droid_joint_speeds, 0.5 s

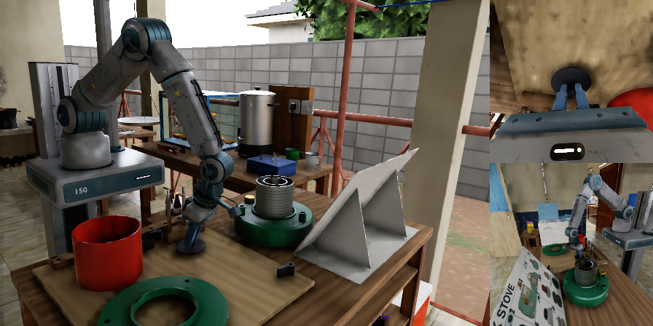R joints -7 51 8 103 -13 46 2, 480 91 842, -32 -13 -94, 38 -93 0, 15. Torso joints 592. Camera 1156 -418 1279, -67 70 -26, 72 69 2

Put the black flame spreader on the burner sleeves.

[0.02, -0.17, 0.02, 0.04, 0.03, 0.13, -0.02, 0.91, 0.000]
